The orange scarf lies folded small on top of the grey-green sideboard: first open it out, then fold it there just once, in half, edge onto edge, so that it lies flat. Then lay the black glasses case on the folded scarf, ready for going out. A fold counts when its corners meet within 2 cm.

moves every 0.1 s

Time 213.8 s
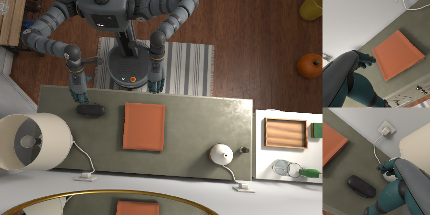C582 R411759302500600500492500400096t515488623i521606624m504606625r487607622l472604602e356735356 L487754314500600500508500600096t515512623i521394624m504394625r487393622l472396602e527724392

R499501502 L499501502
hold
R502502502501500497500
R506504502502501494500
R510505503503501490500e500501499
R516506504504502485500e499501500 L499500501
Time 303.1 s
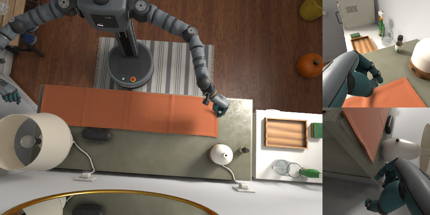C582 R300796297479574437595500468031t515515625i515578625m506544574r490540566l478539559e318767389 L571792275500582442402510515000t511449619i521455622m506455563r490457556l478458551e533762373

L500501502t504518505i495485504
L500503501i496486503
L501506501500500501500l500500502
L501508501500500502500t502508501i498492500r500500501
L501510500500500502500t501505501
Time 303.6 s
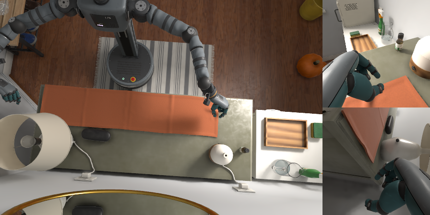C582 R299796297479574437595500468031t515515625i515578625m506544574r490540566l478539559e318767389 L572795275498582442401508515006t515468624i516438625m507456575r490460566l479461560e533763373

L502511500500500502500t500506501i499494500
L502512500500500503500
L502513500500500503500t500506500i500494500
L502512500500500503500i500496500
L502512500500500503500t500506500i499494500
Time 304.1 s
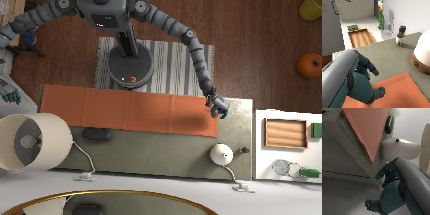C582 R299796297479574437595500468031t515515625i515578625m506544574r490540566l478539559e318767389 L573801274493582443401503515017t515476625i515431625m507456575r490460566l479461560e531765371

L502512500500500502500t500503500i500497500
L502511500500500502500t500506500i500494500
L502511501500500503500t500504500i500497500
L501510501t500506500i500494500
L501508500500500502500
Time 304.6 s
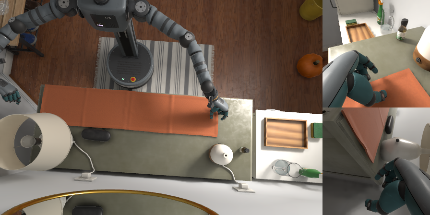C582 R300796297479574437595500468031t515515625i515578625m506544574r490540566l478539559e318767389 L574807273490581443401499515028t515483625i515423625m507456575r490460566l479461560e530767368

L501507500
L500507501500500501500
L499508502
L500509502
L500508502
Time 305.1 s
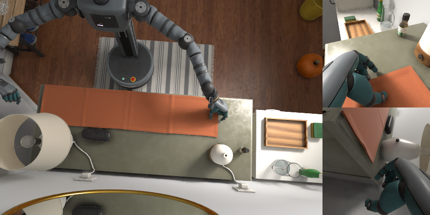C582 R299796297479574437595500468031t515515625i515578625m506544574r490540566l478539559e318767389 L574811273489581443401497515031t515485625i515422625m507456575r490460566l479461560e529768367

L499506502
Lt500501500
hold
L500503501t499500499i499501500
L499503501
Lt499497500i499502500
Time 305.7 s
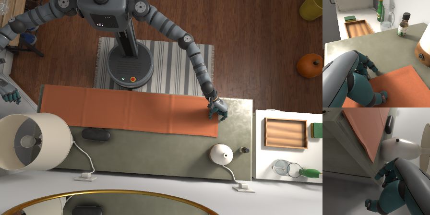C582 R299796297479574437595500468031t515515625i515578625m506544574r490540566l478539559e318768388 L574812273489581442401497515031t515485624i515421625m507456575r490460566l479461560e529769367

L498503502t500497500i500503500m500500499
L496503502t500493500i500508500m500500497r500500498l500500498
L496503502t500489499i501512499r500500497l501500497
L496503502t500492499i501509499m500500497r500500497
L497503502t500489498i501511498m500500497r500500497l501499497e499496500
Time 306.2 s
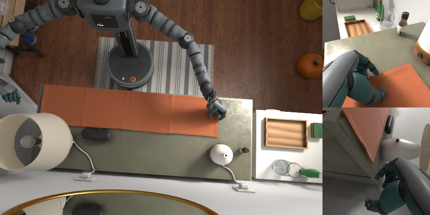C582 R299796297479574437595500468031t515515625i515578625m506544574r490540566l478539559e318768388 L573812273489581443401497515017t516476624i516431625m507456572r490460563l479461557e529769368

L497502503t500489498i501509498m500500497r500500497
L497502502i500508498m500500497r500500497l500500498
L498502502t499492499i500506499m500500497r500500497l500500498
L497501502t499494499m500500497l500500498
L497500502t499495499i500504500m500500497r500499497l500499498
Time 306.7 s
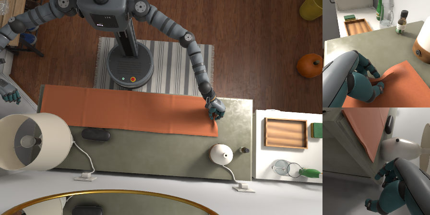C582 R299796297479574437595500468031t515515625i515578625m506544574r490540566l478539559e318767389 L571812273489581443401497515001t517465622i517442623m507456566r490460559l479460554e530768369

L498501502t499495499i500504499m500500497l500499498
L497501502t499495499i500505499
L497501502t500495499m500499498r500499499l500499499
L497501502t500495499i501505499l500499499
L496501502t500494499i501506499r500499499
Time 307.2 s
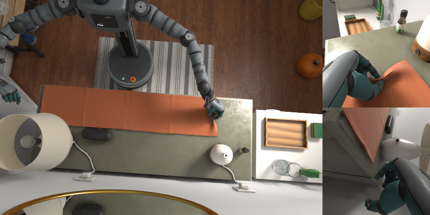C582 R299796297479574437595500468031t515515625i515578625m506544574r490540566l478539559e318767389 L570812273489581443401497515000t517462622i516443623m507455563r490458557l478458551e531767370

L496501502r499499499
L497501502t500494498i501507498
L497501501t499493498i501508498
L498501501r500499500
Li501508497
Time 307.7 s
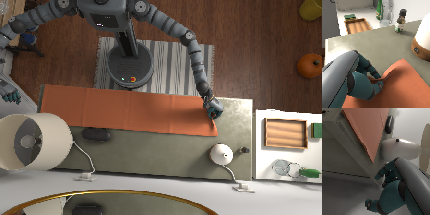C582 R299796297479574437595500468031t515515625i515578625m506544574r490540566l478539559e318767389 L568812274489581443401497515000t517462623i516444624m507455563r490457556l478458551e531767370

Lt500491497i502509497
L500499501
L499492501500500499500i501509497
L499482501500500498500
L501471502500500495500
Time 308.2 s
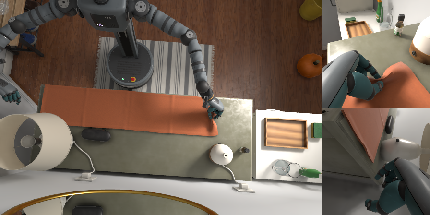C582 R300796297479574437595500468031t515515625i515578625m506544574r490540566l478539559e318767389 L568807274491582443401499515000t516462623i516444624m507455563r490457556l478458551e532766371

L502465502499500493500
L503466501499500493500
L503472501499500493500
L502484501499500495500
hold
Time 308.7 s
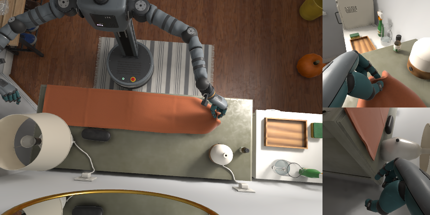C582 R299796297479574437595500468031t515515625i515578625m506544574r490540566l478539559e318767389 L570792274500582442402511515000t516462623i516444624m507455563r490457556l478458551e532763372

hold
hold
hold
hold
hold
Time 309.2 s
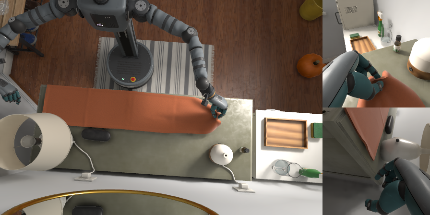C582 R299796297479574437595500468031t515515625i515578625m506544574r490540566l478539559e318767389 L570792274500581442402511515000t516462623i516444624m507455563r490457556l478458551e532763372

hold
hold
hold
hold
L504490501499500496500
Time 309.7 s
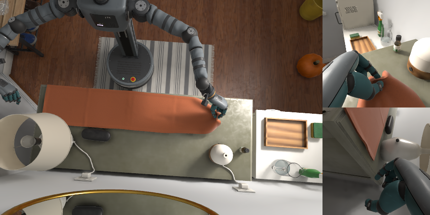C582 R299796297479574437595500468031t515515625i515578625m506544574r490540566l478539559e318767389 L571792274501581442402511515000t516462623i516444624m507455563r490457556l478458551e532763372

L508479501499500492500
L512471501498500488500
L514466500498500486500
L515464500498500485500e496490496
R502501501 L514464501498500485500
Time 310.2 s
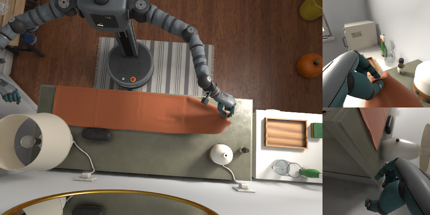C582 R299796297479574437595500468031t515515625i515578625m506544574r490540566l478539559e318767389 L579774273520577439408535515000t517461623i516443624m507455563r490457556l478458551e532759372

R513499502501499500500e498495502 L514462501497500485500
R526497503502497500500e497495505 L512461501497500486500
R536497504503496499500e498499507 L510460501498500487500
R542497504504495499500e499500504 L508460501498500487500
R544496503504495499500e500499501 L507460501498500488500
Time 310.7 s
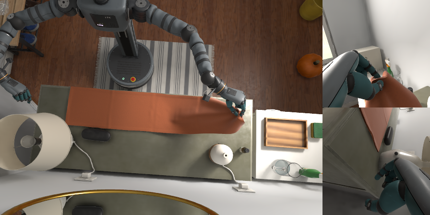C582 R317794298483578440597501474031t515515625i515578625m506544574r490540566l478539559e316767393 L585751272538567436420558513000t517461623i516443625m507455563r490457556l478458551e531754370

R545496503504495499500e501499497 L506460501498500488500
R542496503503495499500e501497495 L505460501498500488500
R538497503503495498500 L505462502498499489500
R531498503503496498500 L504468502498499491500
R524498502502497499500 L503476501498500493500
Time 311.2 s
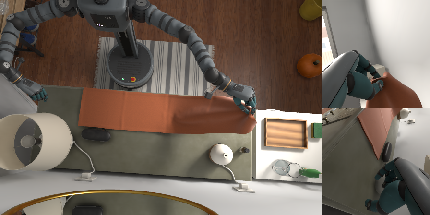C582 R338793299489582443598500482031t515515625i515578625m506544574r490540566l478539559e317766391 L589731272550557435432573511000t517461623i516443625m507455563r490457556l478458551e527748366

R513499502 L501488502t499492498
L499497503499500498500
hold
L499501502t499492497i502511496
hold
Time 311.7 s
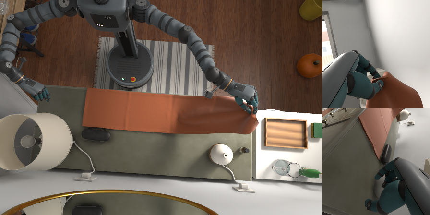C582 R340792299490582444598500483031t515515625i515578625m506544574r490540566l478539559e317766391 L590729272552555434434574510000t517461623i516443625m507455563r490457556l478458551e526748365

hold
R500501501
hold
R499501501
L497501503
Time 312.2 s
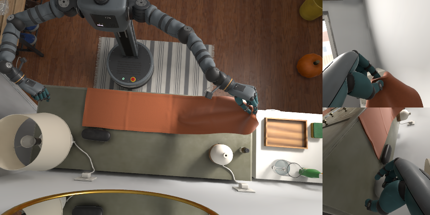C582 R340792298490582444598500483031t515515625i515578625m506544574r490540566l478539559e317766391 L589729272551555434434574510000t517461623i516443625m507455563r490457556l478458551e526748365

hold
L499500502
hold
hold
hold
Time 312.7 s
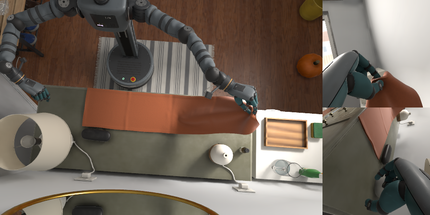C582 R340792298490582444598500483031t515515625i515578625m506544574r490540566l478539559e317766391 L589729272551555434434574510000t517461623i516443625m507455563r490457556l478458551e526748365

hold
hold
hold
hold
hold
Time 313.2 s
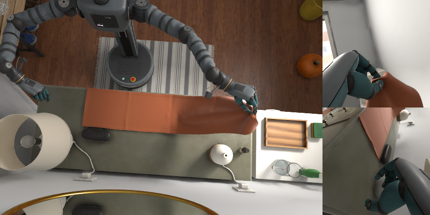C582 R340792298490582444598500483031t515515625i515578625m506544574r490540566l478539559e317766391 L589729272551555434434574510000t517461623i516443625m507455563r490457556l478458551e526748365

hold
hold
hold
hold
L496501503500500501500
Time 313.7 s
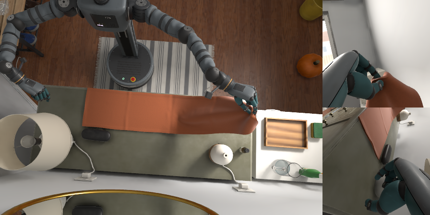C582 R340792298490582444598500483031t515515625i515578625m506544574r490540566l478539559e317766391 L589729272551555434434574510000t517461623i516443625m507455563r490457556l478458551e526748365

L485504504501500503500
L473506504501500507500
L463509505501501510500
L455511505502501512500
L451512505502500513500
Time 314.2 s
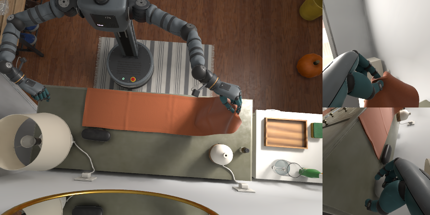C582 R340792299490582444598500483031t515515625i515578625m506544574r490540566l478539559e317766391 L571733274541564435423562512000t517461623i516443625m507455563r490457556l478458551e529750369

L450512505502500513500e498495499
L450513505503501513500
L451512505503501513500
L451513504503501514500
L451514504502501513500
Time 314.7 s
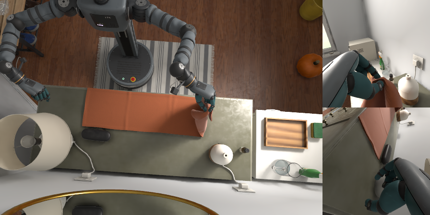C582 R340792298490582444598500483031t515515625i515578625m506544574r490540566l478539559e317766391 L543741276524574438410541515000t516462623i516444624m507455563r490457556l478458551e528749368

L451517505502501512500
L452520505502501511500e492497490
L453521504502502509500
L454522504502502508500t500490497
L454524504502501508500
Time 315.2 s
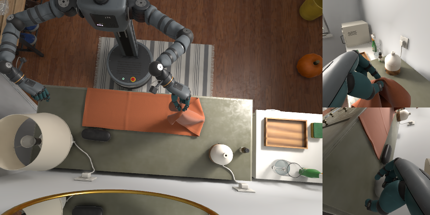C582 R340792299490582444598500483031t515515625i515578625m506544574r490540566l478539559e317766391 L519751278510579439405526518000t516462623i516444624m507455563r490457556l478458551e525749363

L455524505502501508500
L455524505502502508500e487502485
L455523504502502508500e486501485
L456522504502502507500e483502483
L455523505501502507500e481504482
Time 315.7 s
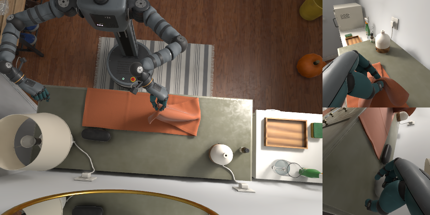C582 R340792299490582444598500483031t515515625i515578625m506544574r490540566l478539559e317766391 L491765281496581442403511522000t516462624i516444624m507455563r490457556l478458551e518751356

L454521505501501507500e479502482
L454519504502501506500e477495483
L454518504502502505500e475488485
L453517505501502505500e474493485
L453517505501502505500e470500483
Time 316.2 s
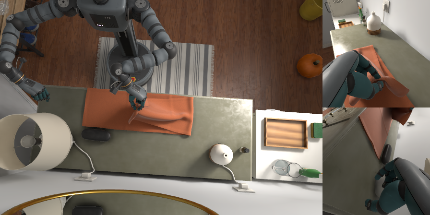C582 R340792299490582444598500483031t515515625i515578625m506544574r490540566l478539559e317766391 L464775283486582444403500524000t516462624i516444624m507455563r490457556l478458551e506750347

L454518505501501505500e467504483
L455520504501501505500e467506485
L455522504501502505500
L457524505501502505500
L459526505501501504500
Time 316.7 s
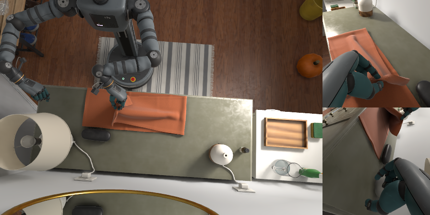C582 R340792298490582444598500483031t515515625i515578625m506544574r490540566l478539559e317766391 L438787285478582446404491526000t516462624i516444624m507455563r490457556l478458551e488754339

L460527504501501504500
L462526504501501504500e469510496
L467521504501501504500
L472515503501501503500
L474513503500501502500
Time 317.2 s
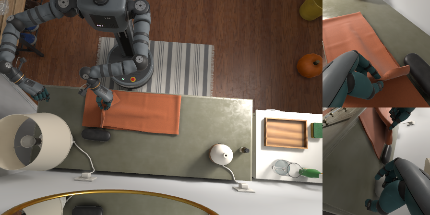C582 R339792299490582444598500483031t515515625i515578625m506544574r490540566l478539559e317766391 L420797286473581448405486527000t516462624i516444624m507455563r490457556l478458551e472761337

L475513504500502502500
L477511503500502502500
L481509503500501502500
L490506502
L498502502
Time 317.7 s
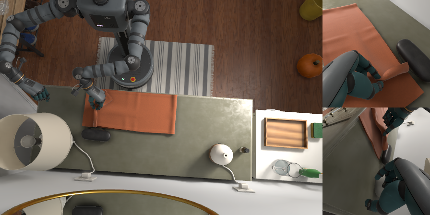C582 R339792298490582444598500483031t515515625i515578625m506544574r490540566l478539559e317766391 L408803287470581449406483529000t516462624i516444624m507455563r490457556l478458551e462764338

hold
L502500501
hold
hold
hold
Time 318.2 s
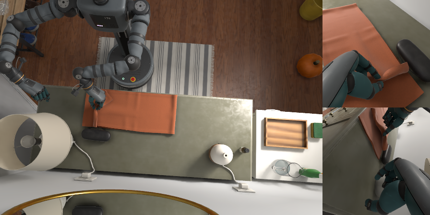C582 R340792298490582444598500483031t515515625i515578625m506544574r490540566l478539559e317766391 L409803287470581449406483529000t516462624i516444624m507455563r490457556l478458551e462764338

hold
hold
hold
hold
hold
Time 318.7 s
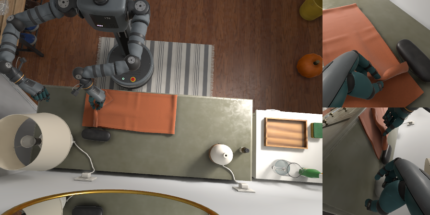C582 R340792298490582444598500483031t515515625i515578625m506544574r490540566l478539559e317766391 L409803287470581449406483529000t516462624i516444624m507455563r490457556l478458551e462764338

hold
hold
hold
hold
hold
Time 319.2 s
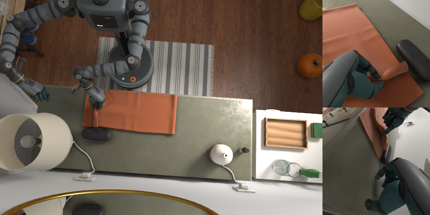C582 R340792298490582444598500483031t515515625i515578625m506544574r490540566l478539559e317766391 L409803287470581449406483529000t516462624i516444624m507455563r490457556l478458551e462764338

L493502502
L485503503500501500500
L482505503
L483507503500501500500
L488511502
